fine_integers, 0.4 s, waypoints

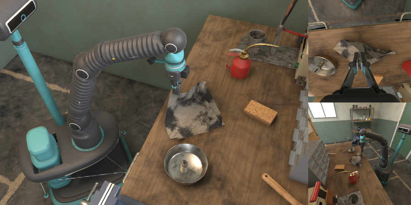R 445 -303 954, 3 -3 -100, 74 67 1, 2. Camera 135 -962 1804, 19 59 -78, 93 -37 -5
44459,-30303,95377,12558,28313,-210,186

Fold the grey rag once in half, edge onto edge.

41919,-33508,93303,12869,28377,-105,212
